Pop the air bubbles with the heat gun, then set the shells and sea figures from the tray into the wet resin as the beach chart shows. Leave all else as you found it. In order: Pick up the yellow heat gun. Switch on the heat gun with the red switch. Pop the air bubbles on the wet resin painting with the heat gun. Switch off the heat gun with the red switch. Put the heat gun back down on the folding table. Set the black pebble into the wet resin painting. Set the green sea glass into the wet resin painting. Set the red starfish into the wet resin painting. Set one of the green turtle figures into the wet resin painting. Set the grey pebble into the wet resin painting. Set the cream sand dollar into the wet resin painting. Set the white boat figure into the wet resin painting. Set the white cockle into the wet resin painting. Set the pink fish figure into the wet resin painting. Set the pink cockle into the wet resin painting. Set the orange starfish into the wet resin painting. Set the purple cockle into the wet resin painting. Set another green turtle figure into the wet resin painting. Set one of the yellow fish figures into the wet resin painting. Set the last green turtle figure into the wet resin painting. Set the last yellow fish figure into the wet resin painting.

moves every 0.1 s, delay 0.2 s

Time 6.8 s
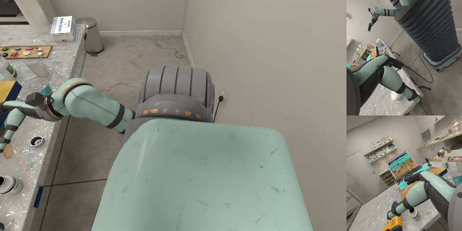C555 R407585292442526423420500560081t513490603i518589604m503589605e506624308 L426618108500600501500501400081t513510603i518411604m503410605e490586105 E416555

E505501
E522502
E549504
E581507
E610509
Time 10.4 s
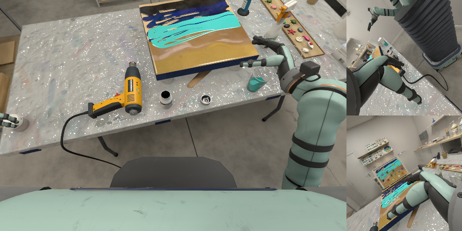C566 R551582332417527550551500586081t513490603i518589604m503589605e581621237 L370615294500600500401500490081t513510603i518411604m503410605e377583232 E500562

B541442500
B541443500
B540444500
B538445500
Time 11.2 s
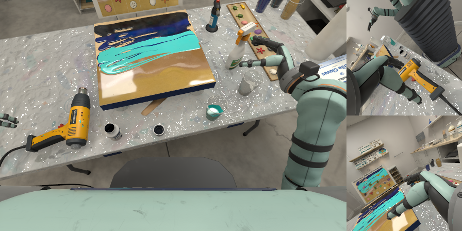C566 R551583332417527550551500586081t513490603i518589604m503589605e577621235 L370615294500600500401500490081t513510603i518411604m503410605e374583229 E500562

B528461500
B524466500
B520471500
B517476500
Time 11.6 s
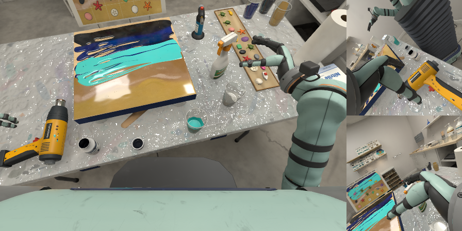C566 R551583332417526550551500586081t513490603i518589604m503589605e579621236 L370615294500600500401500490081t513510603i518411604m503410605e375583230 E500562

B514481500
B509487500
B505493500
hold
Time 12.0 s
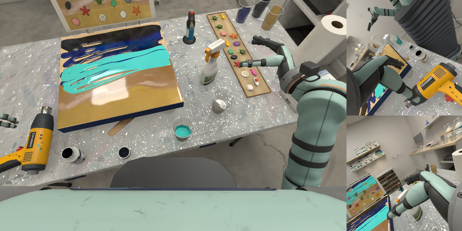C566 R551583332417526550551500586081t513490603i518589604m503589605e577621234 L370615294500600500401500490081t513510603i518411604m503410605e373583229 E500562

hold
hold
hold
hold
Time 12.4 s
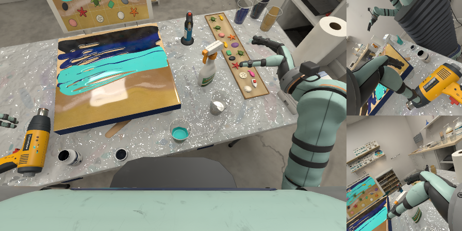C566 R551582332417527550551499586081t513490603i518589604m503589605e578621235 L370615294500600500401500490081t513510603i518411604m503410605e374583230 E500562

hold
hold
hold
hold
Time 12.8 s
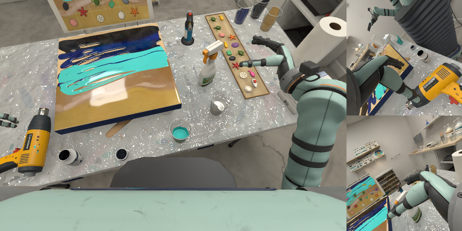C566 R551582332417527550551500586081t513490603i518589604m503589605e578621235 L370615294500600500401500490081t513510603i518411604m503410605e374583230 E500562

Lt500502500i500497499m500499500
Lt500508496i500491495m500494497
Lt499514492i500482489m500490494
Lt500516489i500483488m500483489
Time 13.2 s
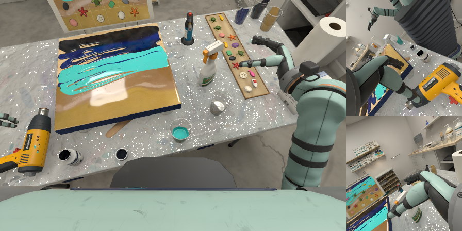C566 R551582332417527550551500586081t513490603i518589604m503589605e578621235 L370615294500600500401500490081t513511603i518410604m503410605e374583230 E500562

Lt500513490i500487490m500488491
Li500492492m500491492
Lt499504496i500494494m500494495
Lt500502498i500496495
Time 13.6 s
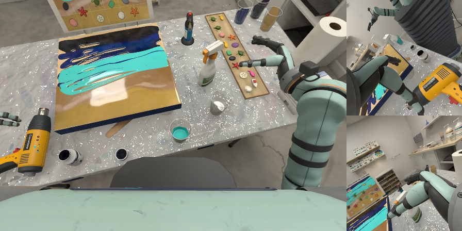C566 R551582332417527550551500586081t513490603i518589604m503589605e578621235 L370615294500600500401500490081t512527593i518395596m503395596e374583230 E500562

Lt500500501i500505503m500501502
L502501499t501494506i500510507m500508507
L502505498t501489508i500508506m500511508
L501511498i500507504m500506504
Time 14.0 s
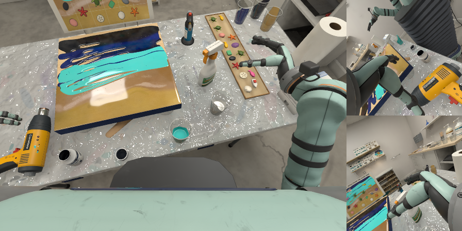C566 R551582332417527550551500586081t513490603i518589604m503589605e578621235 L370615294500600500401500490081t512531590i518390591m503390592e374583230 E500562

L502516497t500496503i500503501m500501500
L503521497t500495502i500509504m500504501
L503525496t500504497i500501501m500502501
L503526496t499500500e514520502
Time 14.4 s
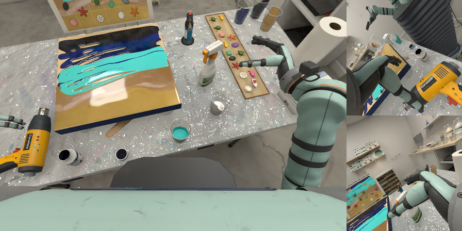C566 R551582332417527550551500586081t513490603i518589604m503589605e578621235 L370621294500600500401500490081t513521598i517400597m503399598e376587230 E500562

L502525497t500492503i500504501m500503501
L502523497t500502499i500499500m500500501
L502520497t501500500i500498499m500499500
L502514497t500492503i500505502m500503501
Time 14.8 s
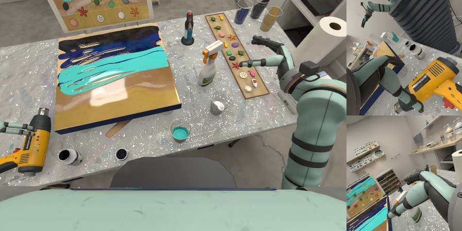C566 R551582332417527550551500586081t513490603i518589604m503589605e578621235 L371634292500600500401500490081t513517599i517405599m503402599e383596231 E500562

L502509497t500502499i500499500m500499500
L501504498t500503499m500499500
Lt500505498
hold
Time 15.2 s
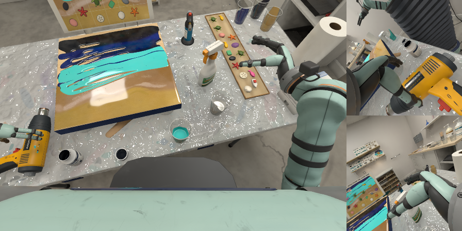C566 R551582332417527550551500586081t513490603i518589604m503589605e578621235 L371641291500600500401500490081t513517599i517404600m503402600e386599231 E500562

hold
L501502500
L501507500
L501512501e509509508
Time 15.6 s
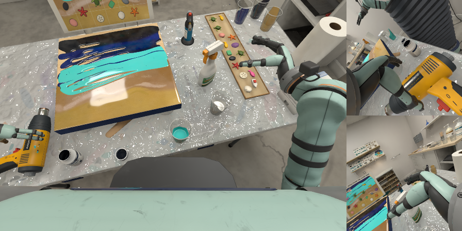C566 R551582332417527550551500586081t513490603i518589604m503589605e578621235 L371642291500600500401500490081t513520598i518402599m503401600e386599231 E500562

L500516502
L500518502500501501500
L501516501
L501512500
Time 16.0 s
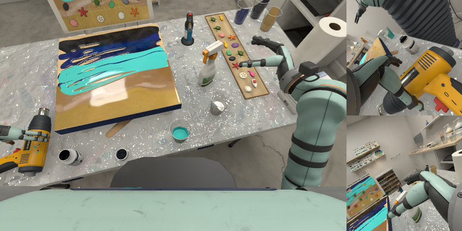C566 R551583332417527550551500586081t513490603i518589604m503589605e578621235 L371648292500600500401500490081t513520598i518402599m503401600e389603234 E500562

L501508501
L501503500
hold
hold
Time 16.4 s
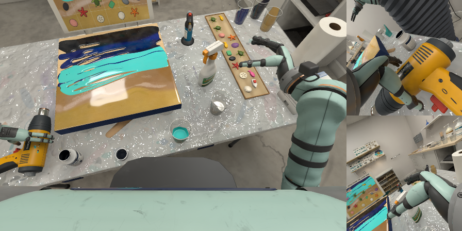C566 R551583332417527550551500586081t513490603i518589604m503589605e578621235 L371654293500600500400500490081t513520598i518402599m503401600e392605237 E500562

hold
hold
hold
L500498500
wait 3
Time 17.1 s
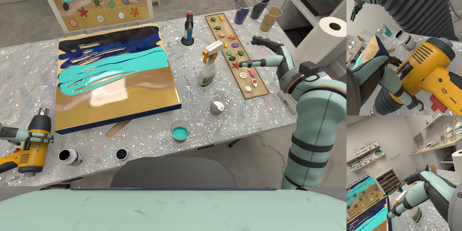C566 R551583332417527550551500586081t513490603i518589604m503589605e578621235 L371654293500600500400500490081t513520598i518402599m503401600e392605237 E500562

L501499499
L501502499
L500503499
L500503499
L500504499
L501504499
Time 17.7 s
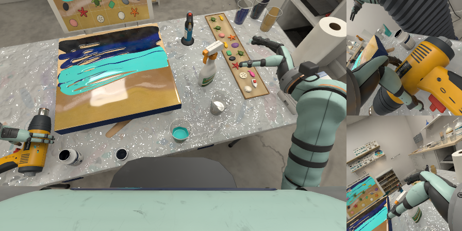C566 R551583332417527550551500586081t513490603i518589604m503589605e578621235 L371655293500600500400500490081t513520598i518402599m503401600e393606238 E500562

L501504499
L500504498500499500500
L500504498e504504504
L501502499500500500500
